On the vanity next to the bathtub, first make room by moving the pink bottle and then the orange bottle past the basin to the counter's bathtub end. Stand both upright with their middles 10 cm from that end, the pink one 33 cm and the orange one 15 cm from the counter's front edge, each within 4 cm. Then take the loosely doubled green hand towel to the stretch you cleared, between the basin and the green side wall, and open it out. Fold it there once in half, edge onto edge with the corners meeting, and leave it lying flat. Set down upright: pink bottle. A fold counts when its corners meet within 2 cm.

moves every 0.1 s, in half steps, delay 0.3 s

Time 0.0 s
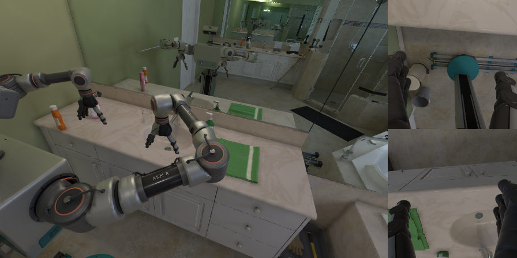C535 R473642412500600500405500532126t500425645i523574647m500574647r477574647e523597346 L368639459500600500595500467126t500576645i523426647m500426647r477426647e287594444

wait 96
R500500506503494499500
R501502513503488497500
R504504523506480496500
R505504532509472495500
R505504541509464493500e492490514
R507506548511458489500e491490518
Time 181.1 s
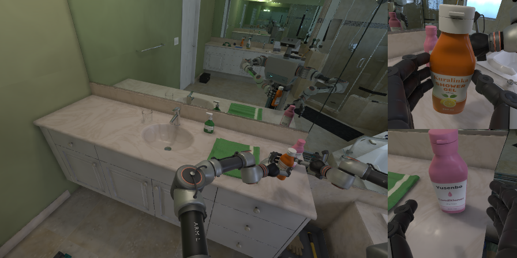C535 R674664429493540591600500507108t500436645i523562647m500562646r477562647e733621316 L627654408588512547547500412057t500536644i523461646m500462646r477465646e507622341

R547446420478508500500 L543526500
R547444420478506500500 L543524500
R546444421478506500500 L543522500
R545444423478508500500 L543524500
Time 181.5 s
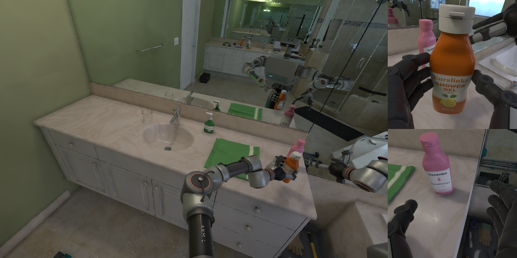C535 R683654413498552585600501502108t500436645i523562647m500562646r477562647e739619303 L636660408587512547548500412057t500536644i523461646m500462646r477465646e514627342

R544448427478508500500e509510454 L541526499
R534458440483506500500e506510468 L537526499
R525468458487504499500e504506480 L530528499
R513482477491502501500e499504491 L522530500
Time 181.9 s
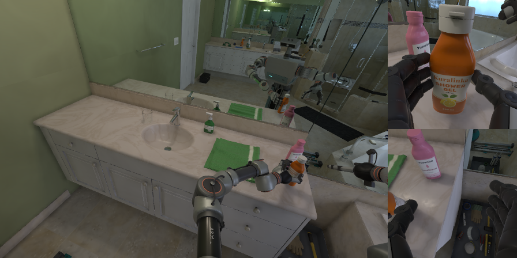C535 R694641393503566575600501496108t500436645i523562647m500562646r477562647e743621286 L647666408587512547548500412057t500536644i523461646m500462646r477465646e527633341

R506494491 L515530500
R501498498 L511524500
L507514498
L503506499
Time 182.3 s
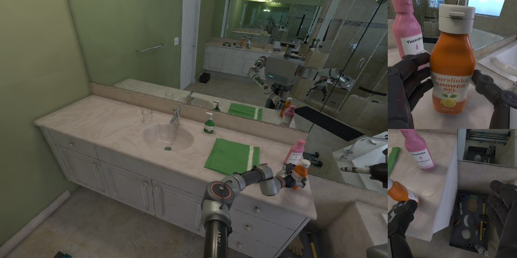C535 R698637387504571571600501494108t500436645i523562647m500562646r477562647e743622283 L652673408587512548548500412057t500536644i523461646m500462646r477465646e533638340

hold
Lt500469491r500520495
hold
hold
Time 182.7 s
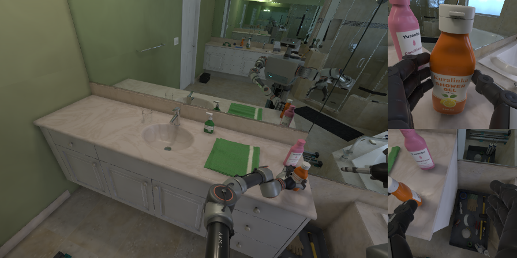C535 R698636387504571571600500494108t500436645i523562647m500562646r477562647e743622283 L653675408587512548548500412057t500536644i523461646m500462646r477465646e535639339

hold
hold
R502500501
hold
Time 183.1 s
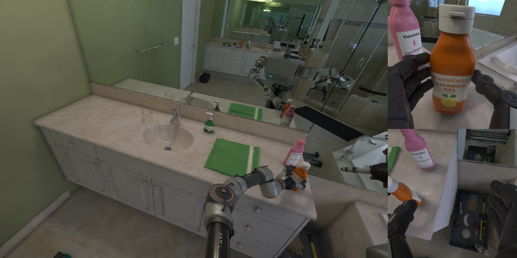C535 R698637387504571571600500494108t500436645i523562647m500562646r477562647e743622283 L653675408587512548548500412057t500536644i523461646m500462646r477465646e535639339

hold
hold
hold
hold
hold
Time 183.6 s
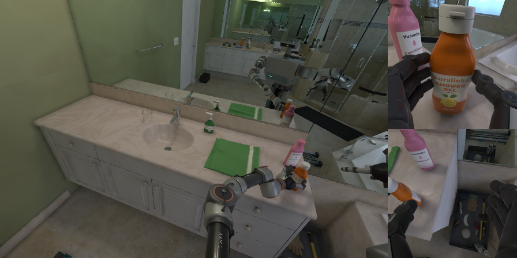C535 R698637387504571571600500494108t500436645i523562647m500562646r477562647e743622283 L653675408587512548548500412057t500536644i523461646m500462646r477465646e535639339

hold
hold
hold
hold
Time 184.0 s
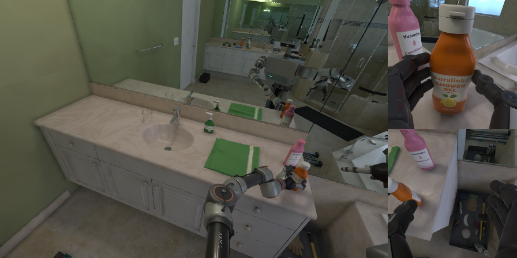C535 R698637387504571571600500494108t500436645i523562647m500562646r477562647e743622283 L653675408587512548548500412057t500536644i523461646m500462646r477465646e535639339

hold
hold
hold
hold
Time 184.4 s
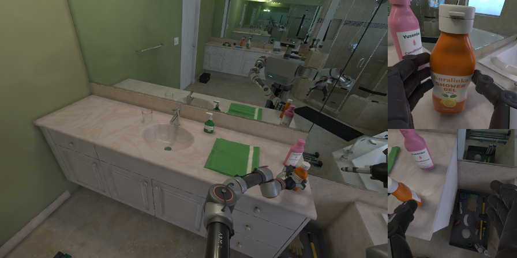C535 R698637387504571571600500494108t500436645i523562647m500562646r477562647e743622283 L653675408587512548548500412057t500536644i523461646m500462646r477465646e535639339

hold
hold
hold
hold
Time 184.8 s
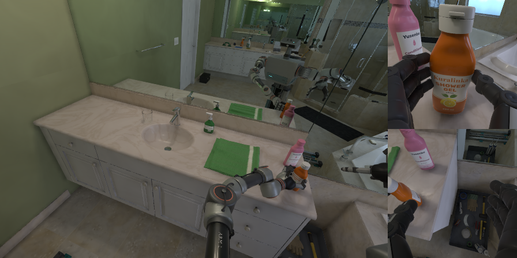C535 R698636387504571571600500494108t500436645i523562647m500562646r477562647e743622283 L653675408587512548548500412057t500536644i523461646m500462646r477465646e535639339

hold
hold
hold
hold
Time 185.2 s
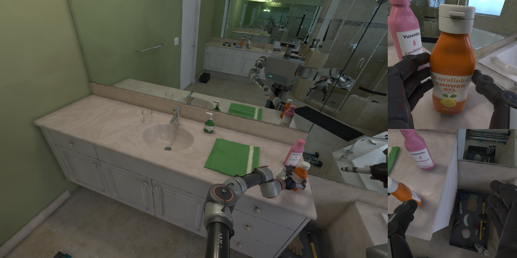C535 R698636387504571571600500494108t500436645i523562647m500562646r477562647e743622283 L653675408587512548548500412057t500536644i523461646m500462646r477465646e535639339

hold
hold
L500502500t500482496i500510498m500510499r500511498
Lt500498500i500501500m500501500r500501500
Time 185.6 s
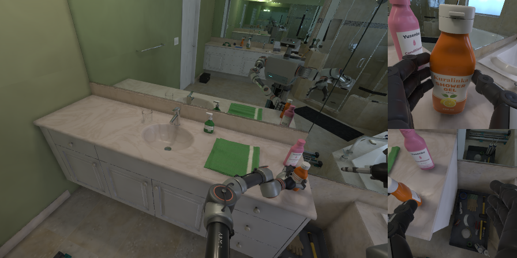C535 R698636387504571571600500494108t500436645i523562647m500562646r477562647e743622283 L653675408587512548548500412057t500536644i523461646m500462646r477465646e535639339

Lt500501500i500499500m500499500r500499500
Lt500501500i500498500m500499500r500499500
Lt500501500i500498500m500498500r500498500
Lt500502500i500497500m500497500r500497500
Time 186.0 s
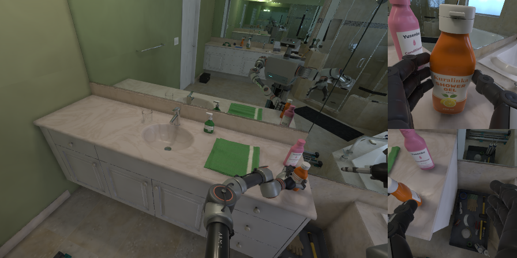C535 R698636387504571571600500494108t500436645i523562647m500562646r477562647e743622283 L653675408587512548548500412059t500538645i523460646m500461647r477464646e535639339

Lt500509500i500493500m500492500r500491500
Lt500517500i500488500m500488500r500487500
Lt500519500i500484500m500484500r500483500
Lr500487500
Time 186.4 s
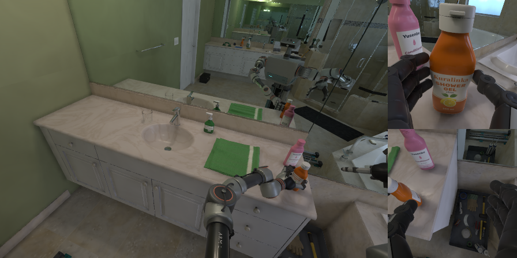C535 R698637387504571571600500494108t500436645i523562647m500562646r477562647e743622283 L653675408587512548548500412064t500540645i523457646m500459647r477461646e535639339

Li500495500m500494500r500492500
hold
hold
Lt500501500
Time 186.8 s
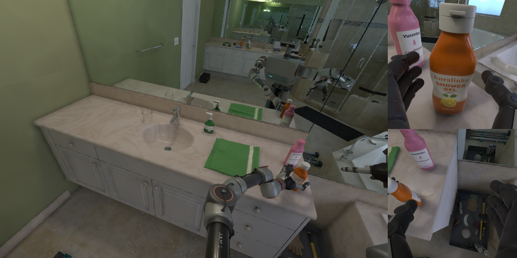C535 R698637387504571571600500494108t500436645i523562647m500562646r477562647e743622283 L653675408587512548548500412095t500556645i523442647m500444647r477445647e535639339

hold
hold
hold
hold
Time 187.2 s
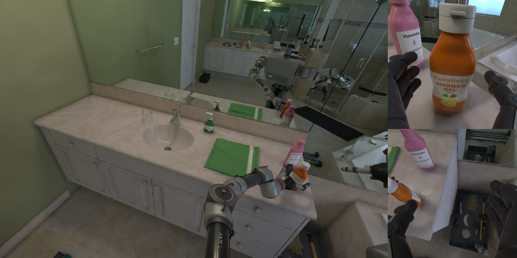C535 R698637387504571571600500494108t500436645i523562647m500562646r477562647e743622283 L653675408587512548548500412099t500559645i523441647m500442647r477443647e535639339

hold
hold
hold
hold
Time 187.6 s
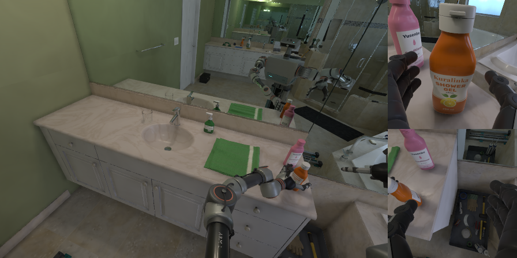C535 R698637387504571571600500494108t500436645i523562647m500562646r477562647e743622283 L653675408587512548548500412100t500560645i523441647m500442647r477443647e535639339

hold
hold
hold
hold
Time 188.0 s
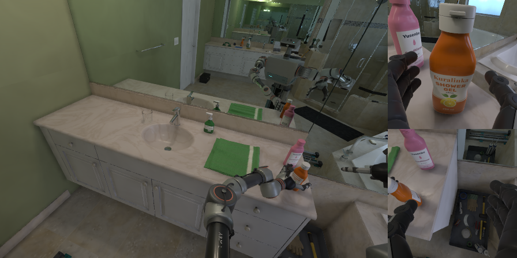C535 R698637387504571571600500494108t500436645i523562647m500562646r477562647e743622283 L653675408587512548548500412100t500560645i523441647m500442647r477443647e535639339

hold
hold
hold
hold
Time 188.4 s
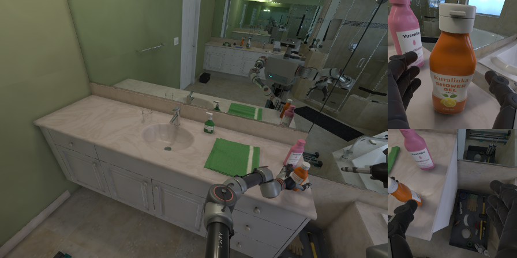C535 R698637387504571571600500494108t500436645i523562647m500562646r477562647e743622283 L653675408587512548548500412100t500560645i523441647m500442647r477443647e535639339

hold
hold
hold
hold
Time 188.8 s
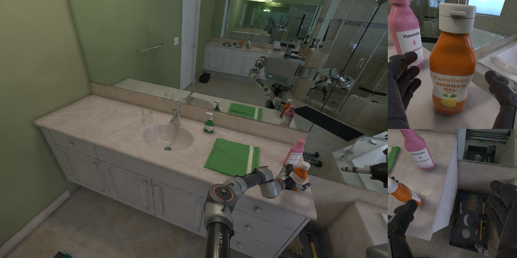C535 R698637387504571571600500494108t500436645i523562647m500562646r477562647e743622283 L653675408587512548548500412100t500560645i523441647m500442647r477443647e535639339

hold
hold
hold
hold
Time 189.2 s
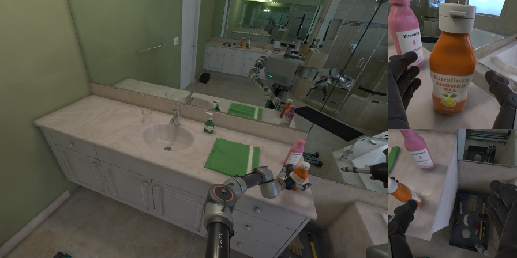C535 R698637387504571571600500494108t500436645i523562647m500562646r477562647e743622283 L653675408587512548548500412100t500560645i523441647m500442647r477443647e535639339

hold
hold
hold
hold
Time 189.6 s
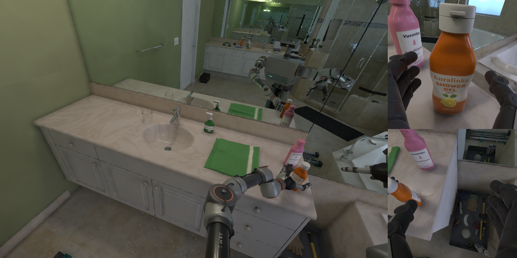C535 R698637387504571571600500494108t500436645i523562647m500562646r477562647e743622283 L653675408587512548548500412100t500560645i523441647m500442647r477443647e535639339

hold
hold
hold
hold
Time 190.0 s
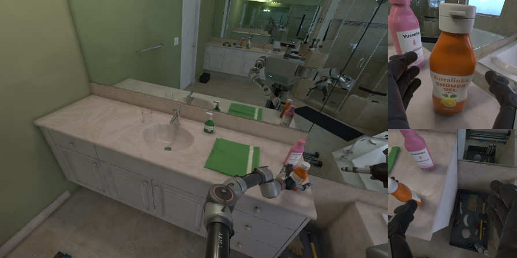C535 R698637387504571571600500494108t500436645i523562647m500562646r477562647e743622283 L653675408587512548548500412100t500560645i523441647m500442647r477443647e535639339

hold
hold
hold
hold
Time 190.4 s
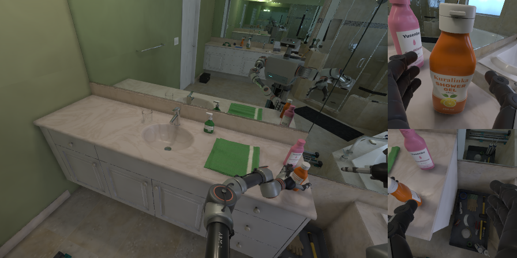C535 R698637387504571571600500494108t500436645i523562647m500562646r477562647e743622283 L653675408587512548548500412100t500560645i523441647m500442647r477443647e535639339

hold
hold
hold
hold
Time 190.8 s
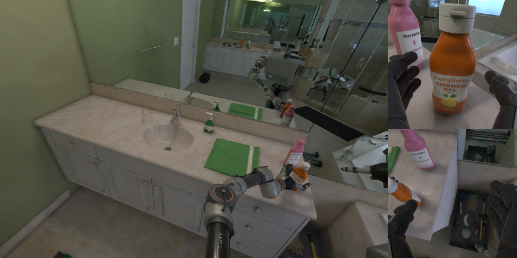C535 R698637387504571571600500494108t500436645i523562647m500562646r477562647e743622283 L653675408587512548548500412100t500560645i523441647m500442647r477443647e535639339

hold
hold
hold
hold
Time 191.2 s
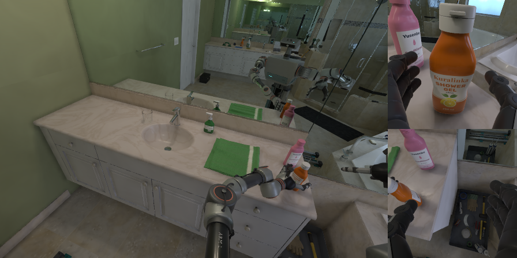C535 R698637387504571571600500494108t500436645i523562647m500562646r477562647e743622283 L653675408587512548548500412100t500560645i523441647m500442647r477443647e535639339

hold
hold
hold
hold
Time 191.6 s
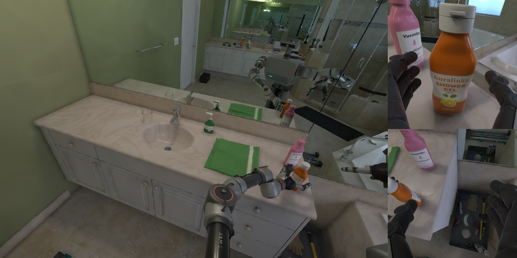C535 R698637387504571571600500494108t500436645i523562647m500562646r477562647e743622283 L653675408587512548548500412100t500560645i523441647m500442647r477443647e535639339

hold
hold
hold
hold
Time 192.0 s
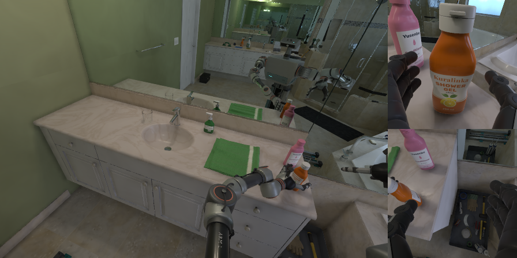C535 R698637387504571571600500494108t500436645i523562647m500562646r477562647e743622283 L653675408587512548548500412100t500560645i523441647m500442647r477443647e535639339

hold
hold
hold
hold
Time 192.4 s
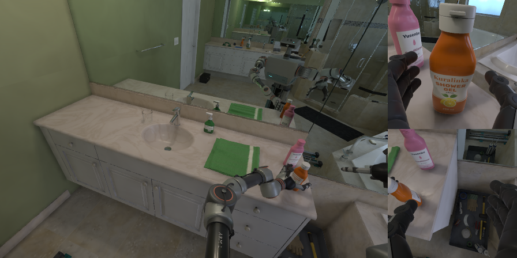C535 R698637387504571571600500494108t500436645i523562647m500562646r477562647e743622283 L653675408587512548548500412100t500560645i523441647m500442647r477443647e535639339

hold
hold
hold
hold
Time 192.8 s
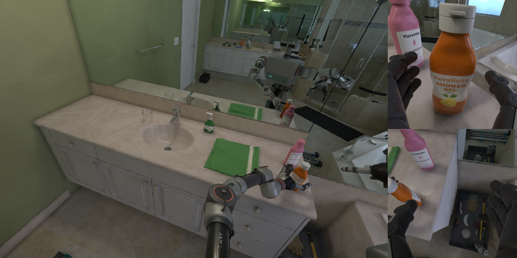C535 R698637387504571571600500494108t500436645i523562647m500562646r477562647e743622283 L653675408587512548548500412100t500560645i523441647m500442647r477443647e535639339

hold
hold
hold
hold
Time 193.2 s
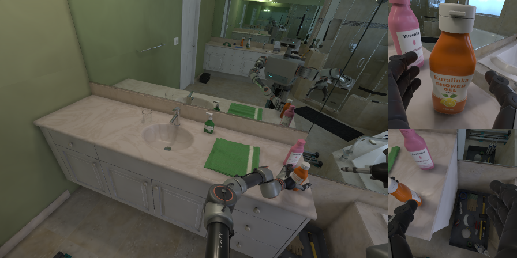C535 R698637387504571571600500494108t500436645i523562647m500562646r477562647e743622283 L653675408587512548548500412100t500560645i523441647m500442647r477443647e535639339

hold
hold
hold
hold
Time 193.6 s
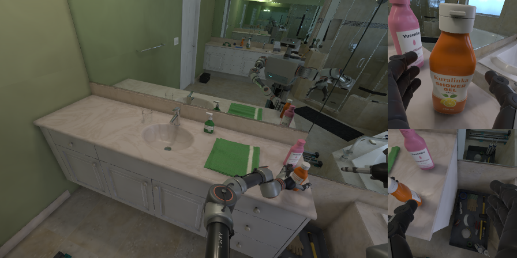C535 R698637387504571571600500494108t500436645i523562647m500562646r477562647e743622283 L653675408587512548548500412100t500560645i523441647m500442647r477443647e535639339

hold
hold
hold
hold
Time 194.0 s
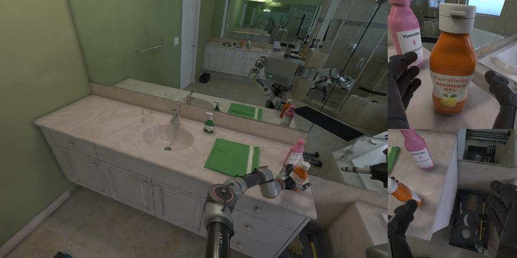C535 R698637387504571571600500494108t500436645i523562647m500562646r477562647e743622283 L653675408587512548548500412100t500560645i523441647m500442647r477443647e535639339

hold
hold
hold
hold
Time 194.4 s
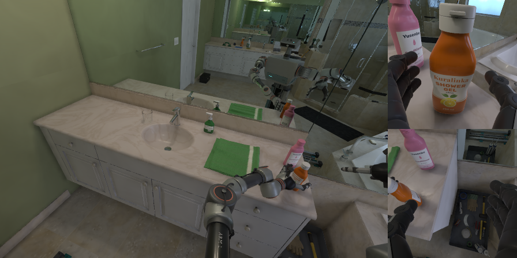C535 R698637387504571571600500494108t500436645i523562647m500562646r477562647e743622283 L653675408587512548548500412100t500560645i523441647m500442647r477443647e535639339

hold
hold
hold
hold
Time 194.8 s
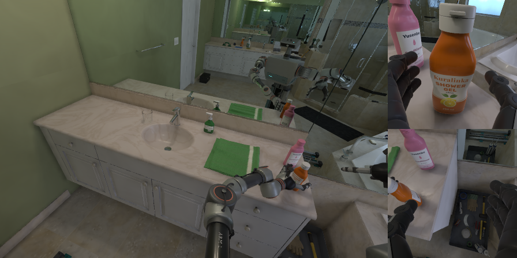C535 R698637387504571571600500494108t500436645i523562647m500562646r477562647e743622283 L653675408587512548548500412100t500560645i523441647m500442647r477443647e535639339

hold
hold
hold
hold
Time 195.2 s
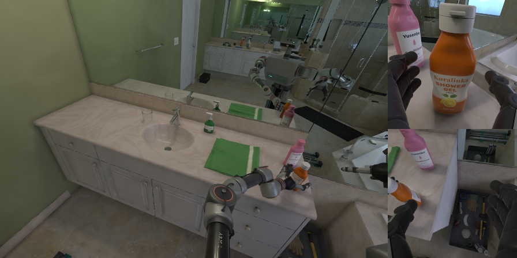C535 R698637387504571571600500494108t500436645i523562647m500562646r477562647e743622283 L653675408587512548548500412100t500560645i523441647m500442647r477443647e535639339

hold
hold
hold
hold
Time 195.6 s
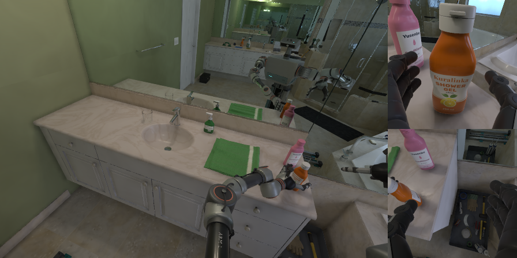C535 R698637387504571571600500494108t500436645i523562647m500562646r477562647e743622283 L653675408587512548548500412100t500560645i523441647m500442647r477443647e535639339

hold
hold
hold
hold
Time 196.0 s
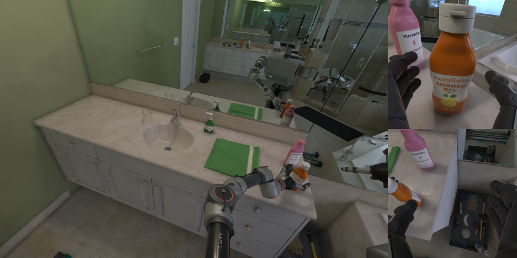C535 R698637387504571571600500494108t500436645i523562647m500562646r477562647e743622283 L653675408587512548548500412100t500560645i523441647m500442647r477443647e535639339

hold
hold
hold
hold
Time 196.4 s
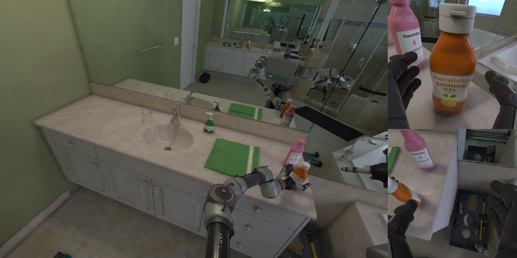C535 R698637387504571571600500494108t500436645i523562647m500562646r477562647e743622283 L653675408587512548548500412100t500560645i523441647m500442647r477443647e535639339

hold
hold
hold
hold
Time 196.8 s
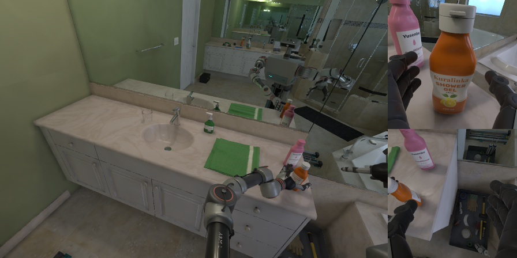C535 R698637387504571571600500494108t500436645i523562647m500562646r477562647e743622283 L653675408587512548548500412100t500560645i523441647m500442647r477443647e535639339

hold
hold
hold
hold
